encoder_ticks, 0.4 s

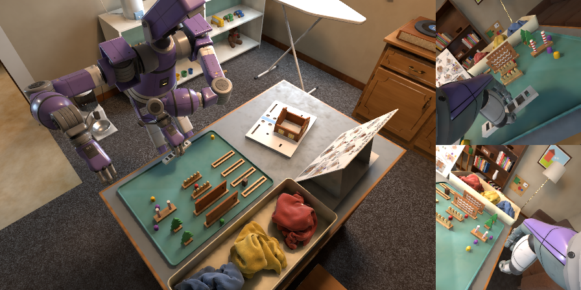R joints 106 93 -62 105 -90 68 -173, 464 -450 1054, 0 0 -100, 100 10 0, 32, tips 15 23 124, 21 70 126, 4 70 125, -13 71 122. L joints 101 -10 -92 101 40 -111 109, 389 -162 885, -1 5 -100, -99 -13 0, 19, tips 15 -29 124, 23 -65 125, 6 -63 126, -10 -42 56. Torso joints 400. Base. Camera 1111 -478 1816, -52 40 -76, 61 79 -1
3256,3105,1341,3239,1024,2824,83,32,15,23,124,21,70,126,4,70,125,-13,71,122,3197,1936,997,3194,2498,780,3289,19,15,-29,124,23,-65,125,6,-63,126,-10,-42,56,400,0,0,2048

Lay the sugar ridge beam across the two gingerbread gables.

3256,3105,1341,3239,1023,2823,83,32,15,23,124,21,70,126,4,70,125,-13,71,122,3353,2077,1019,3347,2630,855,3234,5,17,-46,120,22,-57,122,6,-54,122,-10,-42,56,401,0,0,2048
